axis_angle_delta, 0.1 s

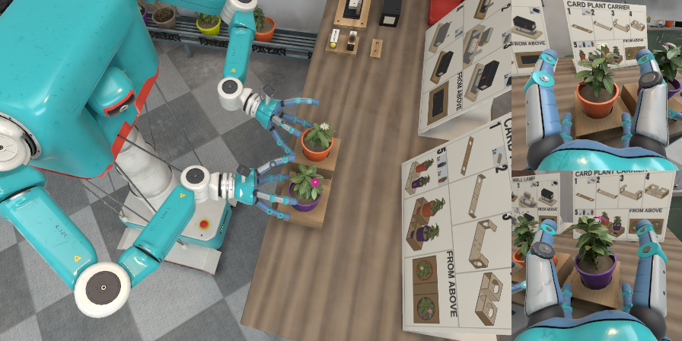R 567 -116 124, 96 24 -14, 6 -68 -73, 126, tips 0 -73 123, 73 0 123, 0 72 123, -72 0 123. L 568 55 124, 96 -25 -11, -9 -69 72, 126, tips 0 73 123, 73 0 123, 0 -72 123, -72 0 123. Base. Camera 647 -459 883, -19 43 -88, 96 26 -8

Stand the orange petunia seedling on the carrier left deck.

right position: -2.3 -0.7 0.3; thumb: 0.0 0.0 0.0; index: 0.0 0.0 0.0; middle: 0.0 0.0 0.0; ring: 0.0 0.0 0.0
left position: -2.3 0.6 0.5; rotation: -0.36 -0.93 -0.01 0.1; thumb: 0.0 0.0 0.0; index: 0.1 0.0 0.0; middle: 0.0 0.1 0.0; ring: 0.0 0.0 0.0
base: 0.0 0.0 0.0
